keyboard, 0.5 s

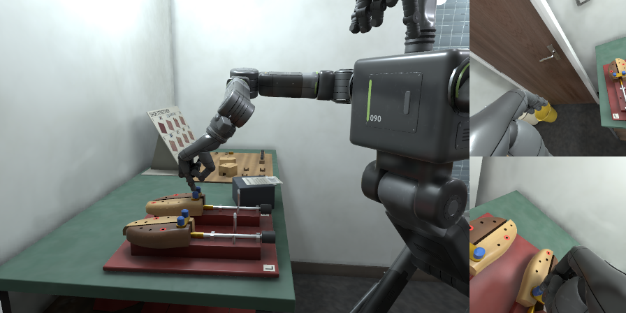R -103 245 749, -1 100 0, -100 -1 7, 0, tips 21 44 80, 17 48 125, 6 44 75, -10 40 67, -22 39 59. L 216 -84 463, 0 100 0, 88 0 48, 96, tips 15 12 123, 21 -106 124, 4 -106 125, -13 -107 122, -28 -104 102. Base. Camera 361, 0 22 98, 100 0 0

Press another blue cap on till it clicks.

R> d1 f9 L> d1
